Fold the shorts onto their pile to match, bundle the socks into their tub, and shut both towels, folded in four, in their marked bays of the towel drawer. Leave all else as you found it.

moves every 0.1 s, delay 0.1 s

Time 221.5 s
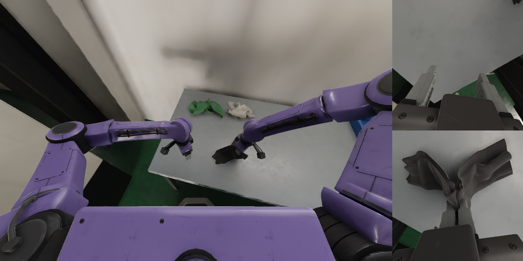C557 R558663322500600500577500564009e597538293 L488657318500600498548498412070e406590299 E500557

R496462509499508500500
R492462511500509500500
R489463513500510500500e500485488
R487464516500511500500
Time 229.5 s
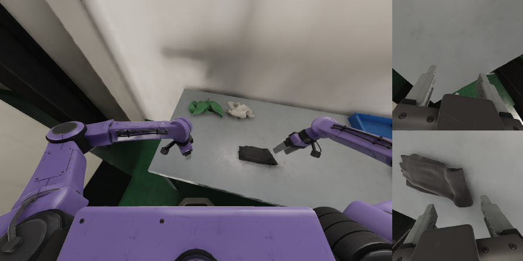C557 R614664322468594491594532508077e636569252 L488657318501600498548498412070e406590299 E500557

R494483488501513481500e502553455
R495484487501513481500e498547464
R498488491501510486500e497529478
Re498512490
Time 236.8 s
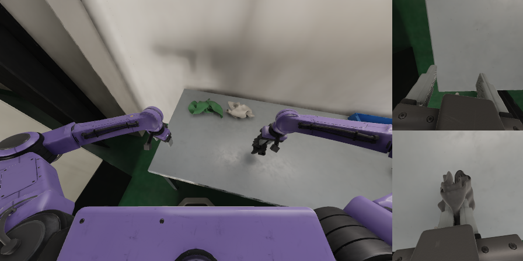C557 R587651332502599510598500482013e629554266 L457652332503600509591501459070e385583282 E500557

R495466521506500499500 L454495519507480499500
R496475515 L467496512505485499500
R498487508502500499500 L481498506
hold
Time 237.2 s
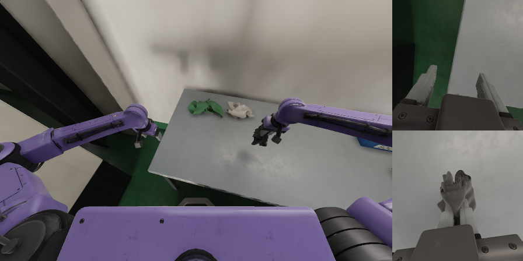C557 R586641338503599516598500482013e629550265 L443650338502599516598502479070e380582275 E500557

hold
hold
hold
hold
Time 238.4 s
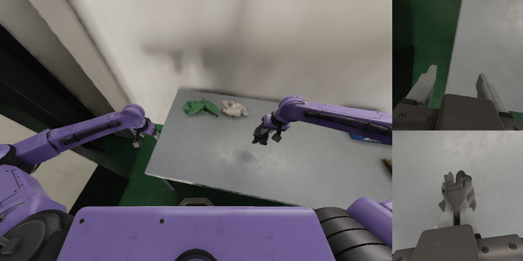C557 R585640338503599516598500483013e629550264 L443650338502599517598502481070e380582276 E500557

B500500456
L501500500 B500500450
B500500445
B500500440
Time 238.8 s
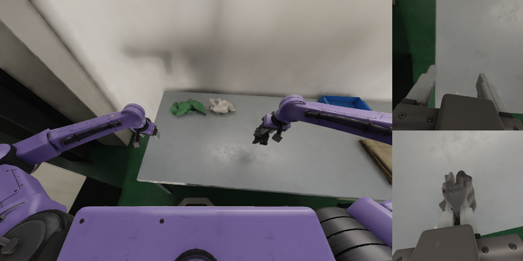C557 R586640338503599516599500483013e630550262 L443650338502599517598502481070e381582277 E500557

R501500499 B500500436
B500500432
B500500428
B500500425
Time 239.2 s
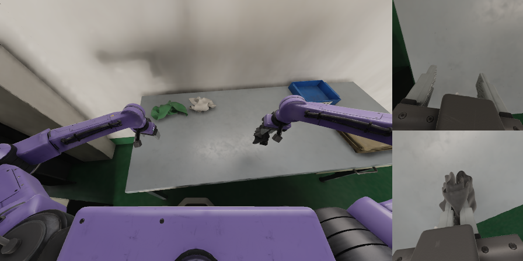C557 R586640338503599517599500483013e630550261 L443650338502599517598502481070e381582278 E500557

B500500422
L501500500 B500500419
B500500416
B500500414
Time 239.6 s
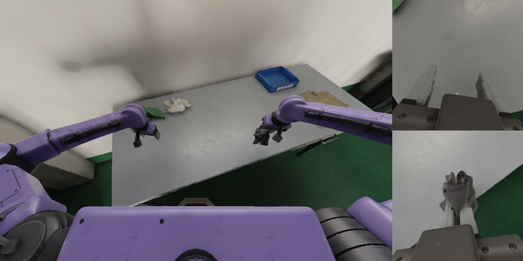C557 R586640338503599516599500483013e630551261 L443650338502599517598502481070e381582279 E500557

B500500413
B500500412
R500500499500502500500 B500500411
B500500411
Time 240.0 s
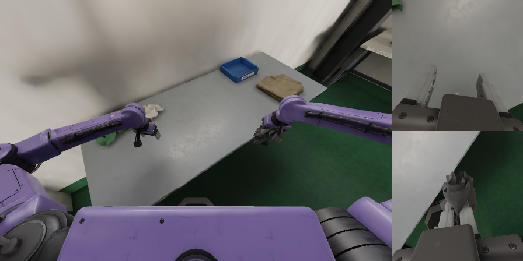C557 R586640338503599516599500483013e630551260 L443650338502599517598502481070e381582279 E500557

B500500411
B500500412
B500500413
B500500415
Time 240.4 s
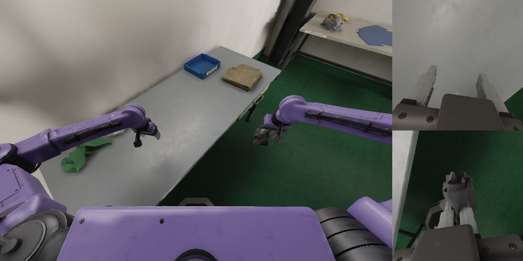C557 R586640338503599516598500482013e630550261 L443650338501599517598502481070e381582279 E500557

B500500417
B500500420
B500500423
B500500426
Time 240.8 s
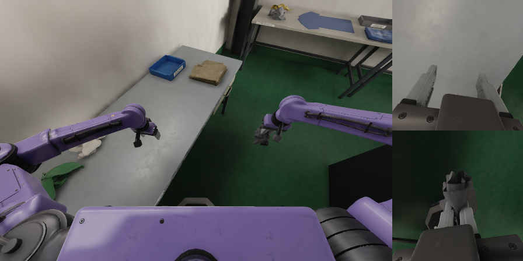C557 R586640338503599516598500482013e630550261 L443650338501599517598502481070e381582278 E500557

B500500429
B500500433
B500500438
L499500499 B500500443
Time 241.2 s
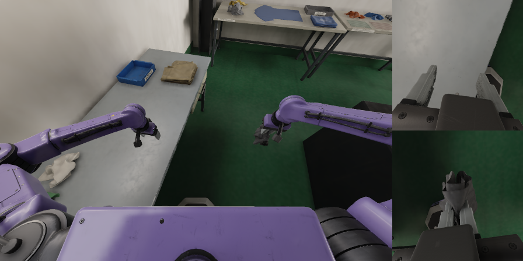C557 R586640338503599516598500482013e629550262 L443650338501599517598502481070e381582278 E500557

B500500448
R499500501 B500500453
B500500458
B500500463
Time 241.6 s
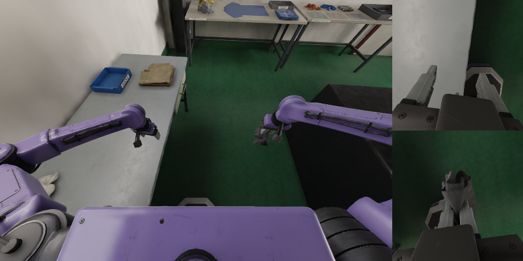C557 R586640338503599516598500482013e629550263 L443650338501599517598502481070e380582277 E500557

L499500500 B500500469
B500500476
R499499500 B500500482
R498499501500500500500 L498500499 B500500488
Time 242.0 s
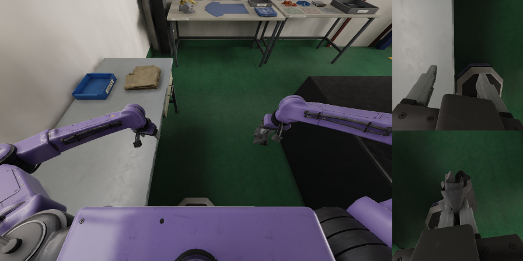C557 R585640338503599516598500482013e628550264 L443650338501599517598502481070e380582276 E500557

B500500494
L499500500 B503500499
B510500500
L500500501 B518500501
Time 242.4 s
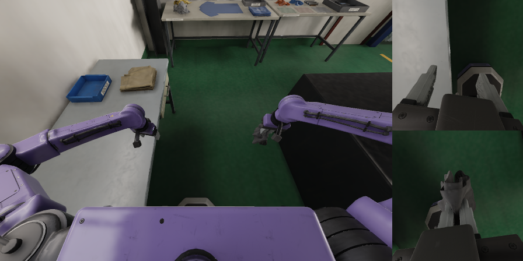C557 R585640338503599517599500483013e628550267 L442650338502599517598502481070e379582276 E500557

B527500501
B535500501
B543500500
B550500500
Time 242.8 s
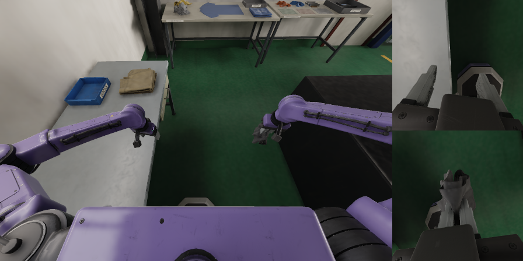C557 R585640338503599517598500483013e628550268 L442650338502599517598502481070e379582278 E500557

B556500500
B562500501
B566500501
B569500501
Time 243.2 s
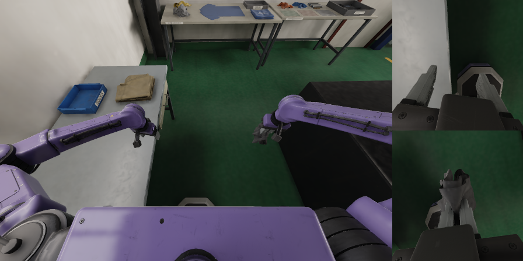C557 R585640338503599517598500483013e628550270 L442650338502599517598502481070e379582279 E500557

B571500501
B573500501
B573500501
B572500501
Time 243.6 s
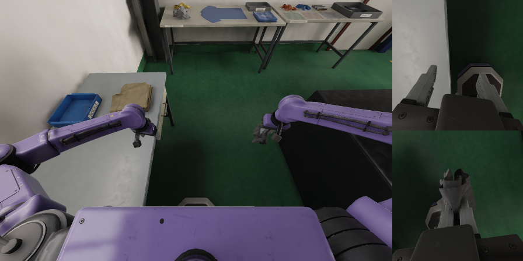C557 R585640338503599516598500483013e628550270 L442650338502599517598502481070e379582279 E500557

B570500501
B567500500
B563500500
B557500500
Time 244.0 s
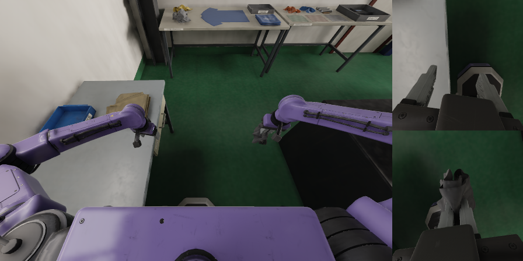C557 R585640338503599516598500483013e628550268 L442650338502599517598502481070e379582277 E500557

B551500501
B544500501
B537500501
B529500500
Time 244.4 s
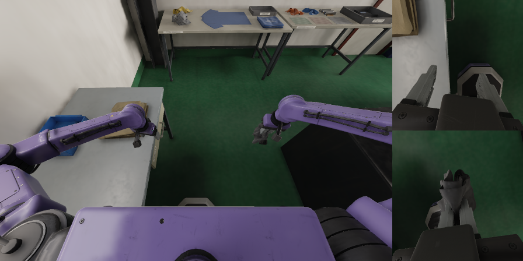C557 R585640338503599516598500483013e628550267 L442651338502599517598502481070e379582276 E500557

B520500500
B511500500
B504500501
B501500505
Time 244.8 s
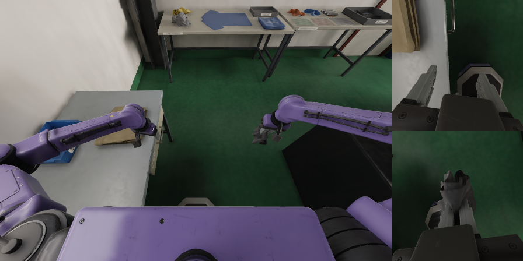C557 R585640338503599516598500483013e628550265 L442651338502599517598502481070e379582274 E500557

B502500512
B505501519
B507501526
B508501532
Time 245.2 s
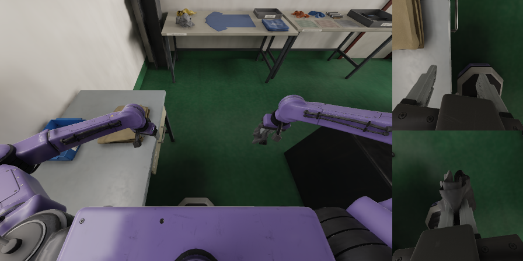C557 R585640338503599517598500483013e627550268 L442650338501599517598502481070e378582274 E500557

L499500500 B510501538
R499499499 B512501544
L499500499 B513501550
R499500501 B514501555
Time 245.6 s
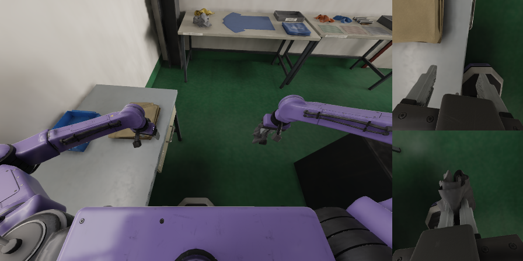C557 R585640338503599517598500482013e627550269 L442650338501599517598502481070e378582273 E500557

B516501560
L499500500 B517501565
R499500500500499500500 B518502570
B519502574
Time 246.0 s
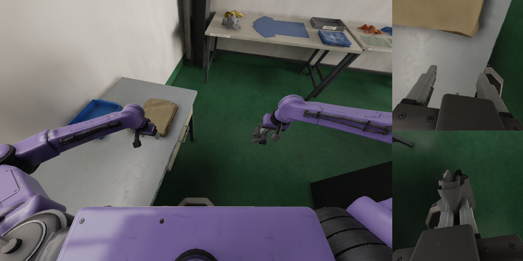C557 R585640338503599516598500482013e626550270 L442650338501599517598502481070e377582272 E500557

R499499500 L498500499 B520502576
B521502578
B521502582
B522502584
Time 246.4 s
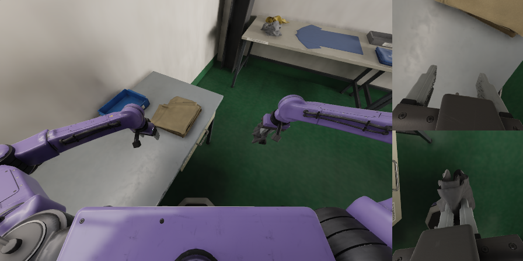C557 R585640338503599516598500483013e626550271 L442650338501599517598502481070e377582271 E500557

R499500500501499499500 B522502585
B523502586
B522502587
R499499500500499500500 B522503587
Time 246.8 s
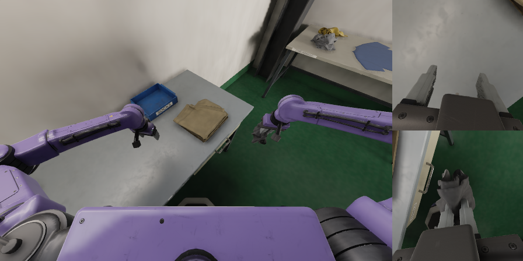C557 R585640338503598517599500483013e626550271 L442650338502599517598502481070e377582271 E500557

B522503586
R499499499 B522503584
B522502581
B521502580
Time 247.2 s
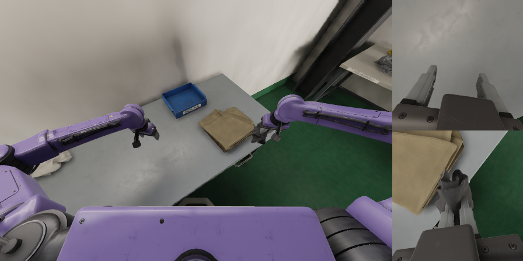C557 R585640338503599517599500483012e626550271 L442650338502599517598502481070e377582271 E500557

B520502578
B519502576
B518502572
R500499499 B517502567
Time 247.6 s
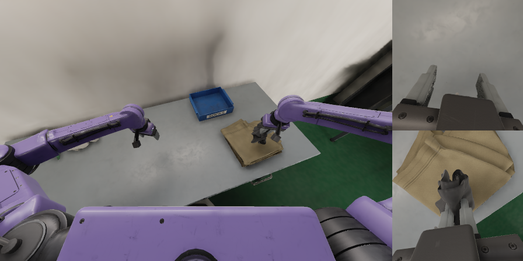C557 R585640338503599517599500483012e626550270 L442650338502599517598502481070e377582272 E500557

B516502563
L501499500 B515502558
B513502553
B512502546
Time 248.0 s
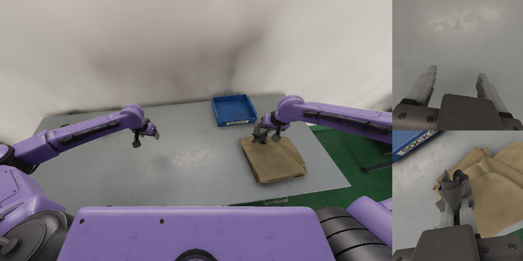C557 R585640338503599517599500483012e627550269 L442650338502599517598502481070e378582272 E500557

B510502541
R501499499 B509502535
L501500500 B507502529
B505501522
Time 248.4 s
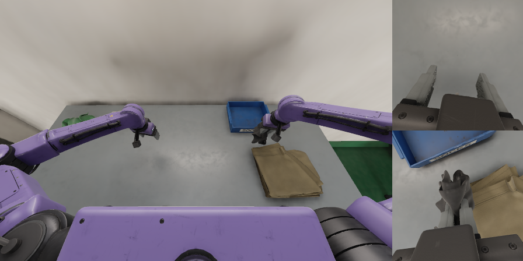C557 R585640338503599517599500483012e628550267 L442650338502599517598502481070e379582273 E500557

R501500499 B503501516
B502501511
hold
L501500500
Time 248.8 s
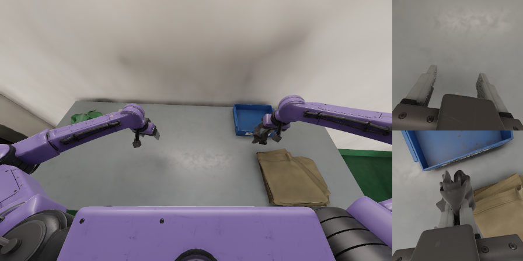C557 R585640338503599517599500483012e628550265 L442650338502599517598502481070e379582274 E500557

hold
hold
hold
B500500500
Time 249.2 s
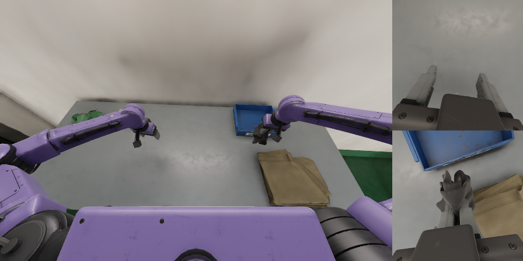C557 R585640338503599517599500483012e628550265 L442650338501599517598502481070e379582275 E500557

hold
R506500508501499499500
R517500526503498498500
R528500542506497496500
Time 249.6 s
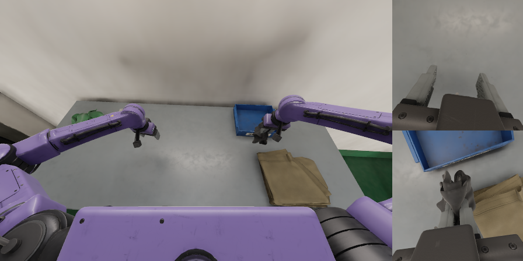C557 R587640341504598518599499483012e628550267 L442650338502599517598502481070e379582275 E500557

R533500552507496495500
R533500553508495494500e491503520
R531500550508495494500e491505520
R529501546509495494500e491506519
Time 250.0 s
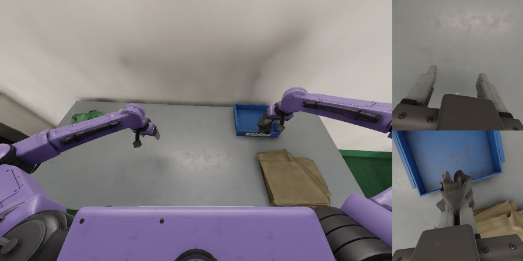C557 R597640357508596525599495487012e624550273 L442651338502599517598502481070e379582275 E500557

R528501544509496494500e491507518
R526501542509496494500
R524502540508496494500
R523503538508495494500
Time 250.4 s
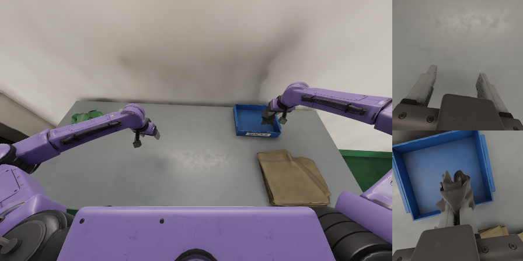C557 R606641372513593534599490490012e621552280 L442650338502599517598502481070e379582275 E500557

R521505535506496494500
R520510533504496494500
R520518531502497494500
R519527529501497494500
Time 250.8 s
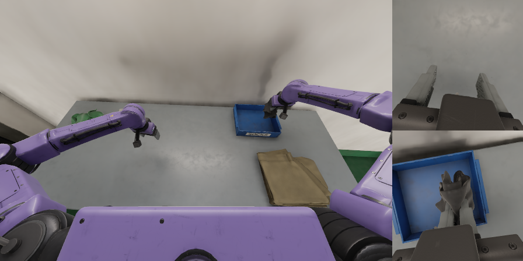C557 R613644383517590539598484493012e616555287 L442650338502599517598502481070e379582275 E500557

R517533527500498494500
R515537522500498494500e481531524
R512536517499498495500e481531521
R509534511499498494500e483529518
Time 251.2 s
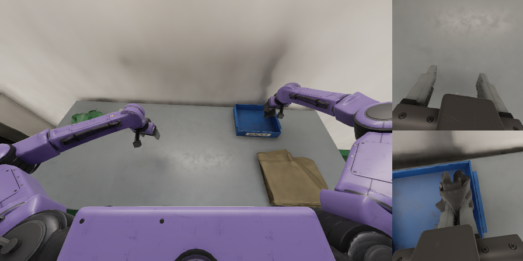C557 R618656391522589539597478495012e609565295 L442650338502599517598502481070e379582275 E500557

R504529506498499493500e483523515
R499525502497500491500
R493522500497500491500
R489520500496500490500
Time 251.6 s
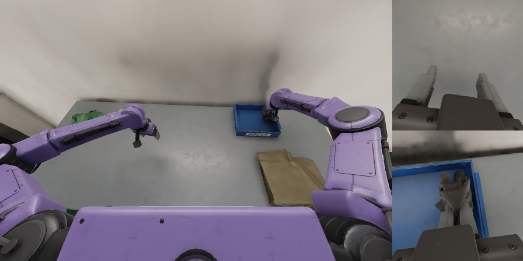C557 R618665393529588537595470496012e603572300 L442651338501599517598502481070e379582275 E500557

R486518500496500491500
R485518500496501491500
R485517500497501490500
R485516500497501490500
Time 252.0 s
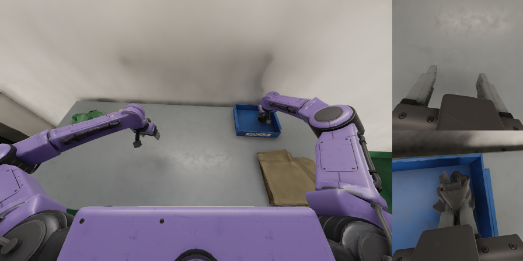C557 R614671392538587533592461497012e596576304 L442651338501599517598502481070e379582275 E500557

R484515500498500490500
R484514500498500490500
R483514501499500490500
R483513501498501490500
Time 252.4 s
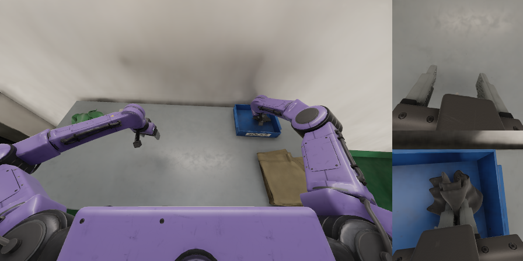C557 R609676393547583531587451497012e587581307 L442651338501599517598502481070e379582275 E500557

R483512501498501490500
R482511501498501490500
R481510500499501490500
R483509500499501492500
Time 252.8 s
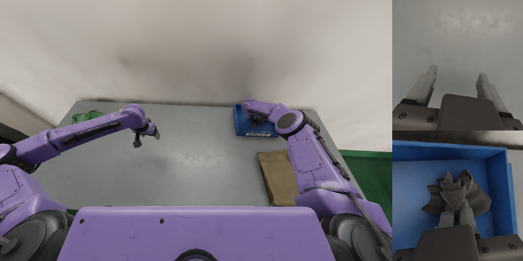C557 R603680393556578528581442497012e578588308 L442651338501599517598502481070e379582275 E500557

R489505500499500494500
hold
R499501500
hold
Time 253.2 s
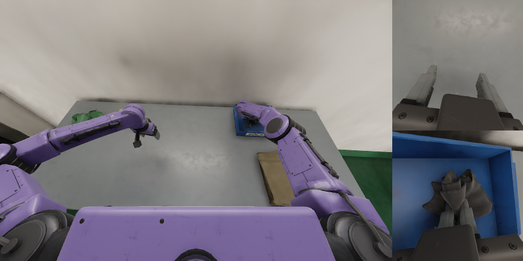C557 R601682393560575528579438497012e574592308 L443651338502599517598502481070e380582275 E500557

R500501500500500500500
hold
R500499500
R500490499499500498500
R501478499499500495500
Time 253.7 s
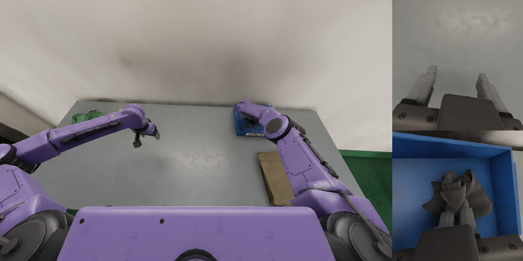C557 R601681393560575528579438497012e574591308 L442651338502599517598502481070e379582275 E500557

R502470499499501493500
R504467498499501493500
R504470498499501493500e505480504
R506474499498501492500
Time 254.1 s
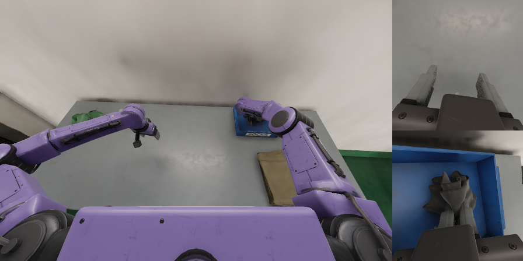C557 R602671393565571527574433497012e576582310 L442651338502599517598502481070e380582275 E500557

R509478500498502489500
R513480500497502485500
R519482499496503481500
R522485497496503480500
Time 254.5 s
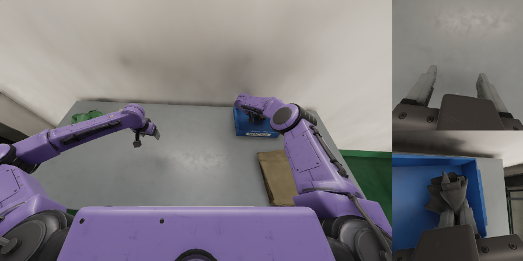C557 R606664392575562523564423498012e574582310 L442650338502599517598502481070e379582275 E500557

R518490497497503484500
hold
hold
hold
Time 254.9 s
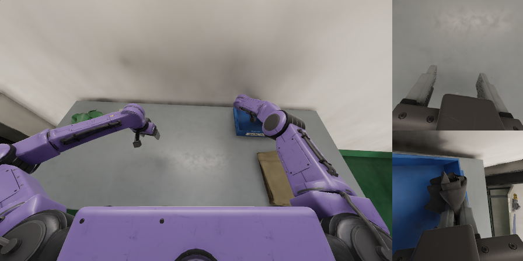C557 R610662392583552520553415498012e571587309 L442650338502599517598502481070e379582275 E500557

hold
hold
hold
hold
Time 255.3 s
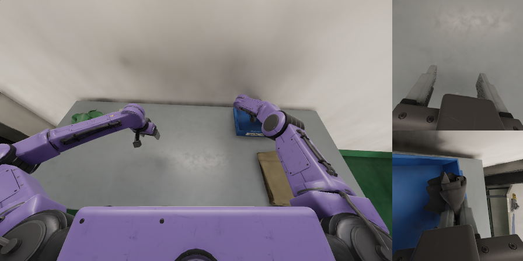C557 R610662392583552520553415498012e571588309 L442650338502599517598502481070e379582275 E500557

hold
hold
hold
hold
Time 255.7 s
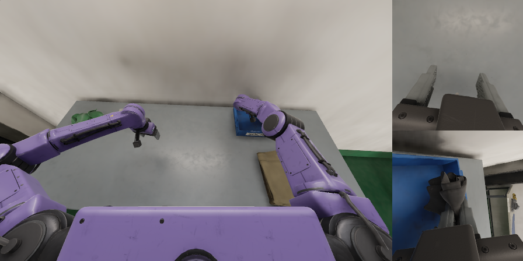C557 R610662392583552520553415498012e571588309 L442650338502599517598502481070e379582275 E500557

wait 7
R500499500
L500499500
Re504497501 Le499504499
R500499500
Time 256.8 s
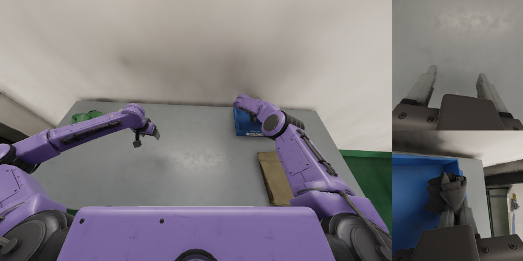C557 R610661392583552520553415498012e571587309 L442650338502599517598502481070e379581275 E500557

Re507496503 Le498512498
R501498500500500499500e504497502 Le499508499
Re506497502 Le498512499
Re508498502 Le498515499
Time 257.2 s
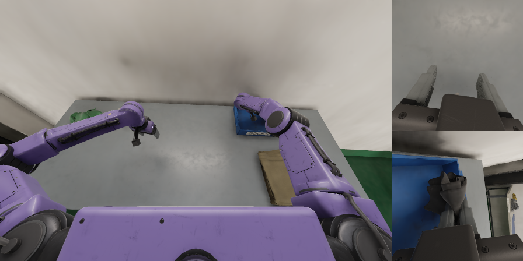C557 R610657392583552520553415498012e573582310 L442646338502599517598502480070e379580274 E500557

Re508499501 Le498519499
Re508501500 Le498520499
Re507503499 Le499519500
Re505504499 Le499518500
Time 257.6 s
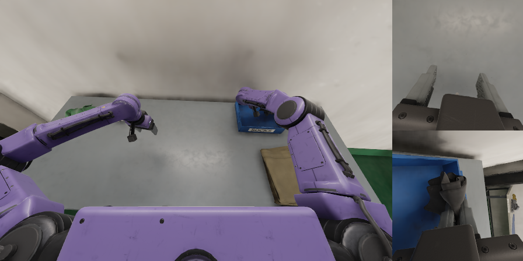C557 R610647392583552520553415498012e575572310 L442636338502599517598502481070e378577274 E500557

Re504505499 Le500516500
R500500500e502505499 L500500500e499513500
Re502504499 Le499510501
Re501503499 L500501500e499507501
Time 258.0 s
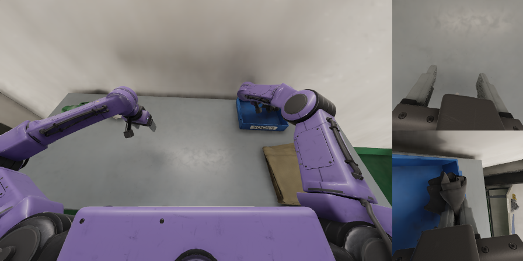C557 R610641392583552520553415498012e577567310 L442629338502599517598502481070e378575274 E500557

hold
hold
hold
hold
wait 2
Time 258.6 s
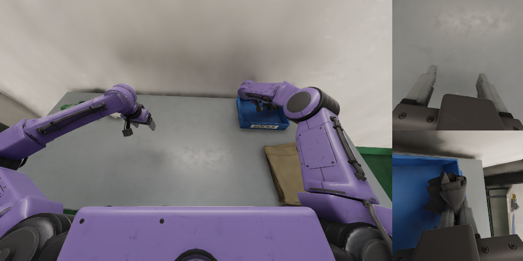C557 R610640392583552520553415498012e577566310 L442628338502599517598502481070e378575274 E500557

hold
R509504500
R518507500500499500500
R523510500501499500500
